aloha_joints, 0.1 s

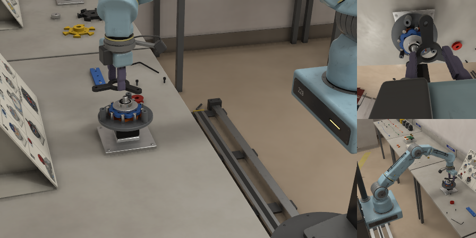R joints -4 49 -3 73 -16 68 -28, 687 21 144, 0 0 -100, 17 -99 0, 47. Torso joints 530. Base. Camera 921 1212 743, -26 -83 -49, -96 29 2
[-0.066, 0.862, -0.059, 1.275, -0.275, 1.180, -0.489, 0.66, 0.530, 0.000, 0.000, 0.000]

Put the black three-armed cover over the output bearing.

[-0.095, 0.855, -0.058, 1.297, -0.269, 1.164, -0.458, 0.58, 0.530, 0.000, 0.000, 0.000]
